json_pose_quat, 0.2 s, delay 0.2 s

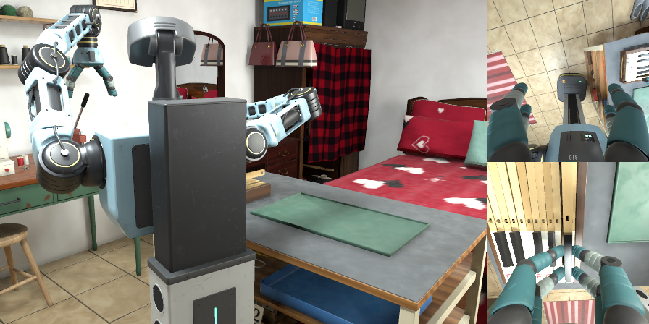R 404 -394 118, -1 -1 -100, -98 -21 1, 5, tips 19 -10 130, 19 11 130, -19 11 130, -19 -10 130. L 475 60 429, 0 0 -100, 0 -100 0, 112, tips 19 66 131, 19 -66 131, -19 -66 131, -19 66 131. Base. Camera -875 406 520, 81 -54 -23, -56 -83 0
{"right": {"position": [0.404, -0.394, 0.118], "rotation": [0.007, 0.779, -0.627, -0.002], "gripper": 0.005, "thumb": [0.019, -0.010, 0.130], "index": [0.019, 0.011, 0.130], "middle": [-0.019, 0.011, 0.130], "ring": [-0.019, -0.010, 0.130]}, "left": {"position": [0.475, 0.060, 0.429], "rotation": [0.001, -1.000, 0.000, 0.000], "gripper": 0.112, "thumb": [0.019, 0.066, 0.131], "index": [0.019, -0.066, 0.131], "middle": [-0.019, -0.066, 0.131], "ring": [-0.019, 0.066, 0.131]}, "base": [0.000, 0.000, 0.000]}

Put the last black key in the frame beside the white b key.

{"right": {"position": [0.407, -0.384, 0.102], "rotation": [0.001, 0.779, -0.627, -0.001], "gripper": 0.000, "thumb": [0.019, 0.000, 0.125], "index": [0.019, -0.006, 0.122], "middle": [-0.019, -0.006, 0.122], "ring": [-0.019, 0.007, 0.122]}, "left": {"rotation": [0.001, -1.000, 0.000, 0.001]}, "base": [0.000, 0.000, 0.001]}
